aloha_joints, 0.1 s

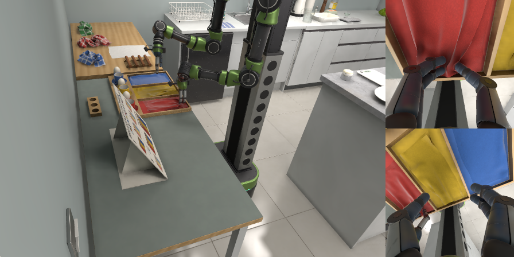R joints 18 -4 115 41 -103 106, 432 -263 952, 0 0 -100, -37 -93 0, 79, tips 0 -49 146, 12 47 147, -12 47 147. L joints -38 -5 94 36 -73 112, 344 -59 826, 0 2 -100, -18 -98 -2, 17, tips 0 19 146, 12 -16 147, -12 -16 146. Torso joints 726. Base. Camera 875 1280 1685, -34 -73 -60, -93 37 8
[-0.661, -0.083, 1.646, 0.623, -1.273, 1.952, 0.14, 0.000, 0.019, 0.146, 0.012, -0.016, 0.147, -0.012, -0.016, 0.146, 0.317, -0.077, 2.007, 0.719, -1.806, 1.851, 0.63, 0.000, -0.049, 0.146, 0.012, 0.047, 0.147, -0.012, 0.047, 0.147, 0.726, 0.000, 0.000, 0.000]

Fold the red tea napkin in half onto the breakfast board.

[-0.668, -0.080, 1.639, 0.607, -1.271, 1.960, 0.13, 0.000, 0.017, 0.146, 0.012, -0.016, 0.147, -0.012, -0.016, 0.146, 0.316, -0.077, 2.006, 0.719, -1.806, 1.852, 0.63, 0.000, -0.049, 0.146, 0.012, 0.047, 0.147, -0.012, 0.048, 0.147, 0.726, 0.000, 0.000, -0.001]
